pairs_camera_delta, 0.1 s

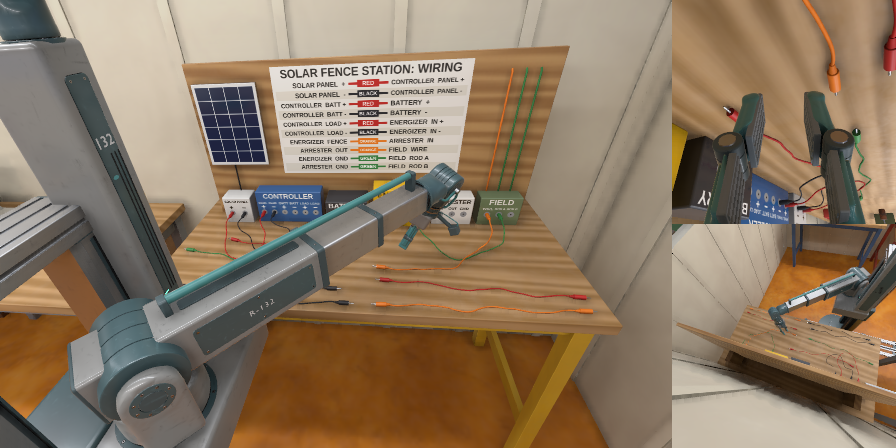R 211 49 974, -28 69 67, -48 50 -72, 28. Base. Camera 673, -5 -84 -54

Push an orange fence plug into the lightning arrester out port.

position x=-46 y=+28 z=-7 rotation rx=-0.6 ry=-8.7 rz=-5.8 | base forward=+0 left=+0 turn_left=+0.0
